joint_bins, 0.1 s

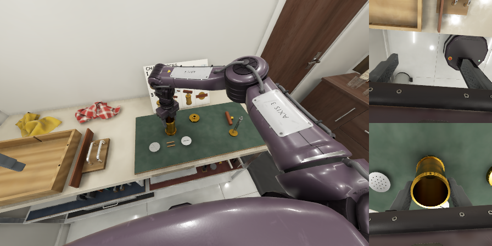R joints 97 3 -113 61 -74 17 116, 570 -24 107, 0 0 -100, 53 -85 0, 59. L joints 16 123 -12 113 -83 31 107, 340 472 292, 0 0 -100, 0 -100 0, 110. Torso joints 805. Base. Head -12 51. Camera 128 -13 634, 61 -13 -78, -21 -98 0

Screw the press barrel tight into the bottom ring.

122 129 137 125 122 120 169 113 128 127 127 129 129 127 129 255 130 128 128 128 128 128
